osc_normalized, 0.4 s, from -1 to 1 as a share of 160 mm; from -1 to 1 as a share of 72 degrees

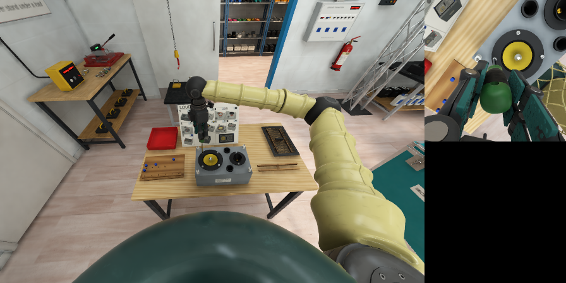R 644 3 313, -1 -1 -100, -92 -39 1, 30. Base. Head -5 48. Camera 129 -8 811, 67 -6 -74, -9 -100 0

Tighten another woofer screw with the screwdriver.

[-0.002, -0.004, 0.000, 0.003, -0.005, -0.177, 1.00, 0.000, 0.000, 0.000, 0.000, 0.000]
